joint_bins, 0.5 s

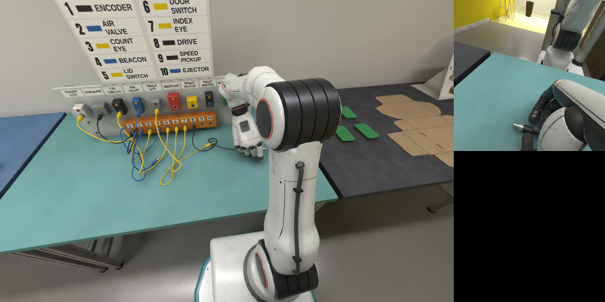R joints -5 20 97 -53 118 160, 491 -65 854, 10 -38 -92, -99 6 -13, 12, tips 24 43 154, 25 91 157, 9 61 105, -14 57 94, -31 56 84. Torso joints 346. Base. Head -8 49. Camera 19 146 1410, 65 -9 -75, -14 -99 0

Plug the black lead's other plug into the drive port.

128 129 130 130 125 130 21 128 128 128 128 128 128 128 128 128 128 128 128 128 128 128 128 128 128 128 128 128
